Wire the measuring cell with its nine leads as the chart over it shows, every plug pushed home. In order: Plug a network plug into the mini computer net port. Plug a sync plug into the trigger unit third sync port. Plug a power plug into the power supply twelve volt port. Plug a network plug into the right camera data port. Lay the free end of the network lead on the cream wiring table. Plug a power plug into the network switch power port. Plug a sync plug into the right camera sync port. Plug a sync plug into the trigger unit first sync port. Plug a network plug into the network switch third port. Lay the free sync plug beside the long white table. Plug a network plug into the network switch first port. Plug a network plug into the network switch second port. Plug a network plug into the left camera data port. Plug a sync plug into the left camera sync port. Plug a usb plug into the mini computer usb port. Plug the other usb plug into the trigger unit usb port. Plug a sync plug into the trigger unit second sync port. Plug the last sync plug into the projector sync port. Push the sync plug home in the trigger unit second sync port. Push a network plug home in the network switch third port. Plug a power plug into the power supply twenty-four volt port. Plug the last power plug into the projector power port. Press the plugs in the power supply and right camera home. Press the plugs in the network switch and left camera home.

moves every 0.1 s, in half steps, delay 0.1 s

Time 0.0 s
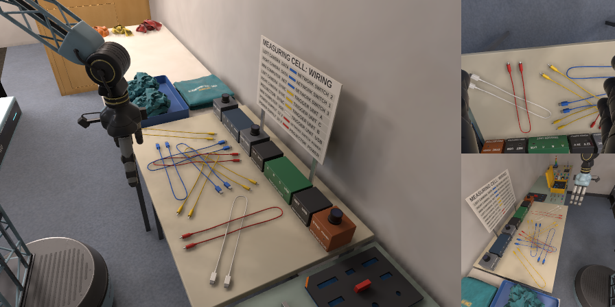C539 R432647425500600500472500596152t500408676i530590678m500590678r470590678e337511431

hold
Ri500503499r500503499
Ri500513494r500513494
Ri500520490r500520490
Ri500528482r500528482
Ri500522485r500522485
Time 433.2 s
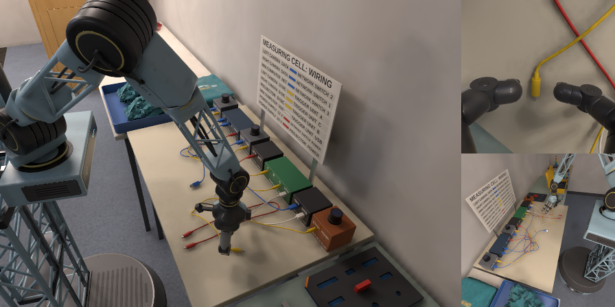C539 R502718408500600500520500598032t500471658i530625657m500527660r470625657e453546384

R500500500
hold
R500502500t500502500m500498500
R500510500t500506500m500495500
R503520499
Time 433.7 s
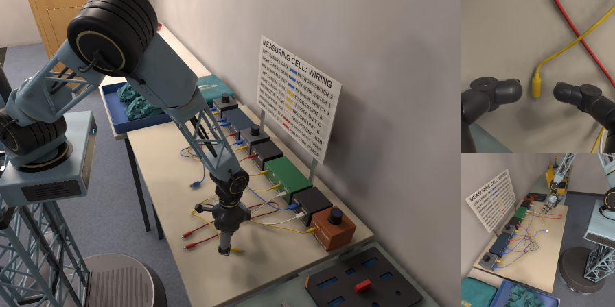C539 R502718408501600500520500598031t500472658i530625657m500526660r470625657e453546385

R503530499m500495500
R503534499t500503500m500495500
R500534500t500502500m500495500
R500530500t500503500
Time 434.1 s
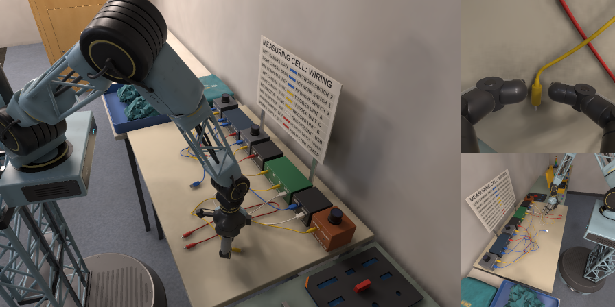C539 R502725408500600500520500598020t500477658i530625657m500520660r470625657e457550385

R501522498t500500499m500499500
R502514501t500501499i500499501m500497499r500499501
Ri500501500m500499500r500499500
R500502500i500500501
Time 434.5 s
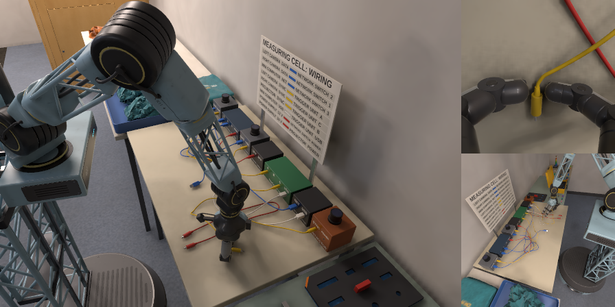C539 R502729408500600500520500598015t500478658i530624657m500517660r470625657e460554386

Rt500503499i500496503m500495498r500498502
Rt500503500i500499500m500497500r500502498
Rt500505500m500496500
Rm500497501
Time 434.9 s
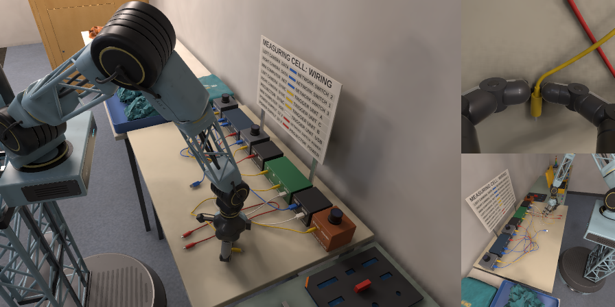C539 R502729407501600500520500598010t500480657i530622659m500513659r470622659e460554386

Rt500504501i500502499m500496501
Rt500504500m500496500
Rt500504500m500495500
Rt500505500m500495500
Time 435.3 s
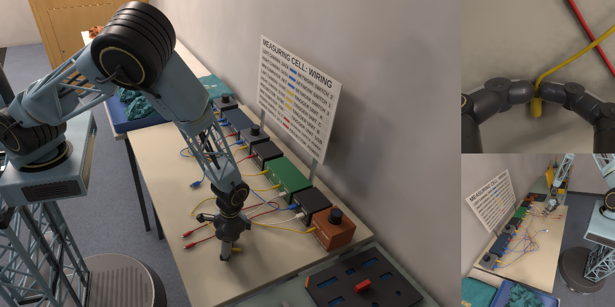C539 R502729407501600500520500598002t500485658i530626656m500510660r470622659e460554386

Rt500500499m500499500
Rt500503498i500498502m500495497r500501499
Rt500504498i500496504m500494496r500499501
R500498500i500494505m500493496r500496503
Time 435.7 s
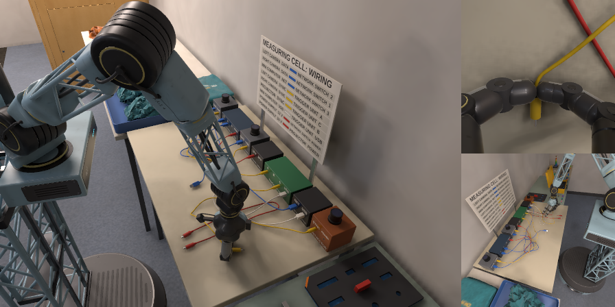C539 R502729407501600500520500598000t500486658i530624657m500508660r470622660e460554386

R500494500t500505498i500493506r500495504
R500488500i500493505m500492496r500493505
R500480500t500505497i500492506m500491495r500492506
R500474500t500506497m500490495r500492506
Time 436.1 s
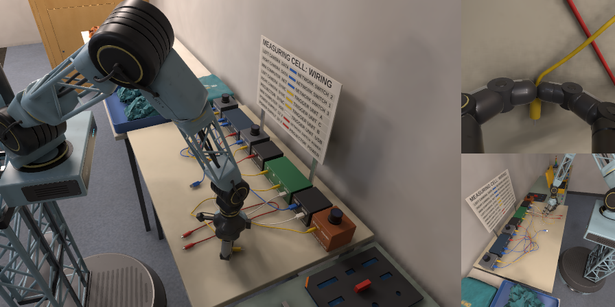C539 R502727407501600500520500598000t500487658i530616664m500508660r470617664e459553386

R500470500i500492505m500489494r500492505
R500474500t500507496i500492505m500489493r500492505
Ri500492505m500488493r500492505
Rt500508496i500492505r500492505
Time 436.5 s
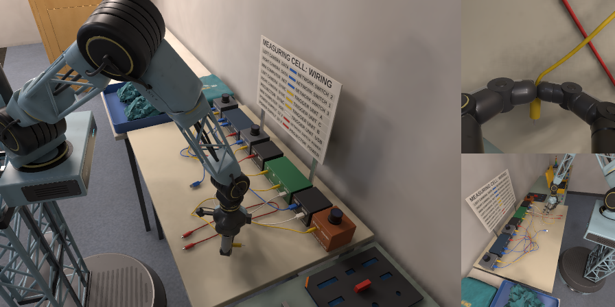C539 R502722407501600500520500598000t500487658i530607670m500507661r470607670e456549386

Ri500493504r500492504
hold
R500492500
R500478500500498500500i500498501m500487492r500496502
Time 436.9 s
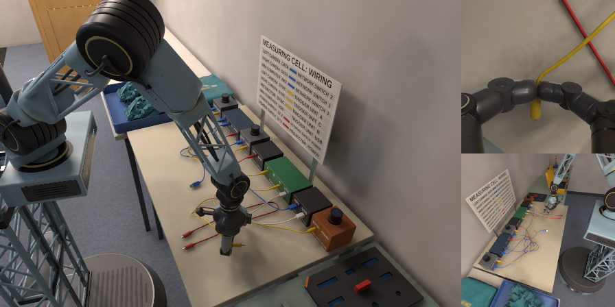C539 R502722407501600500520500598000t500487658i530600674m500508661r470598675e456549385

R501460509499494502500
R500442525501488503500
R503442549501484503500
R504456573501478503500i500498500
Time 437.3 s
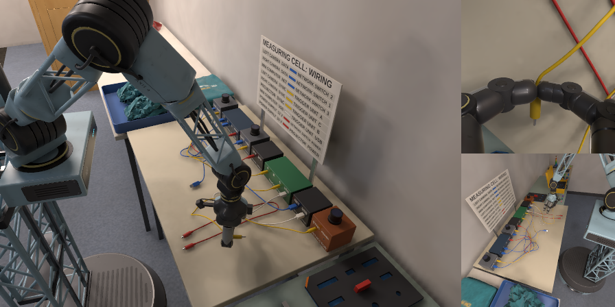C539 R502713411500600500514500599000t500487658i530599675m500508661r470595676e451545385

R508474593501476504500e514498530
R512486600501476504500e525508535
R515492599501476504500i500498501e532514539
R517498600501476504500e535520541
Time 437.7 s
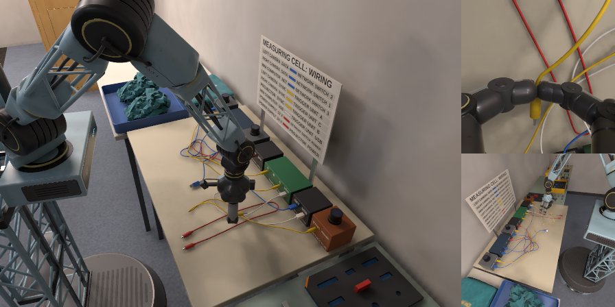C539 R504708429497600500498500600000t500487658i530596675m500508661r470595676e452542390

R523500600499476504500e538526539
R529502595499474504500e540530540
R536502593501474503500
R541504590501476503500
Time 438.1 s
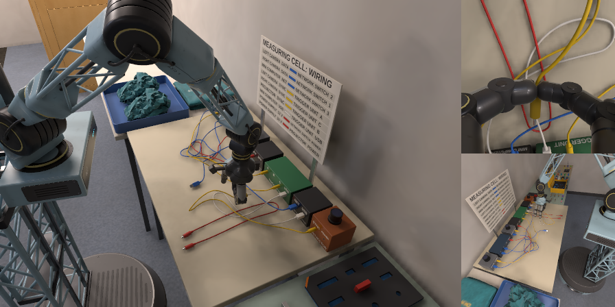C539 R509708449494600498480500598000t500487658i530595676m500508661r470595676e460547399

R546506588499476502500
R550512587499476502500
R553522579499480502500
R554534567499484502500
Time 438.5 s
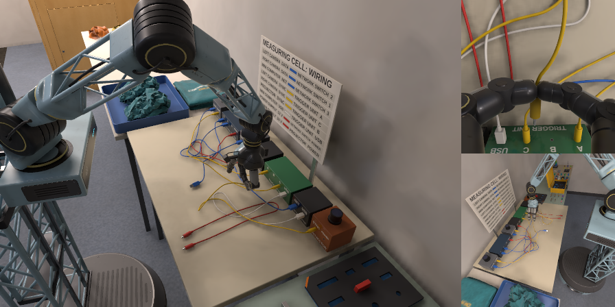C539 R519709467493600497463500593000t500487658i530595676m500508661r470595676e469556408

R549542551500490500500
R541546536e536558526
R531538520501498498500e525546514
R522528511
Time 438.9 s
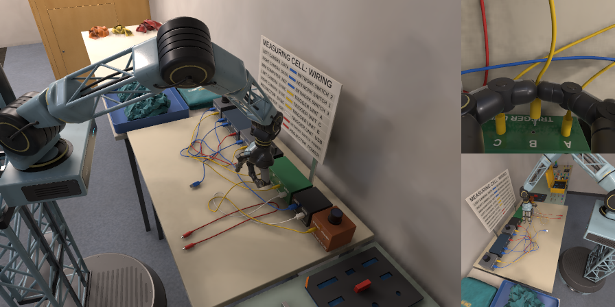C539 R528718477492600497458500591000t500487658i530595676m500508661r470595676e478568416

R511516504
R504506501
hold
hold
hold
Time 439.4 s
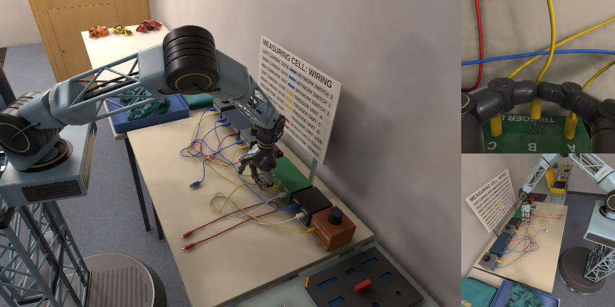C539 R530721478492600497457500590000t500487658i530595676m500508661r470595676e480573417

R510498503500502500500
R517496505500504500500
R517496507
R509500505
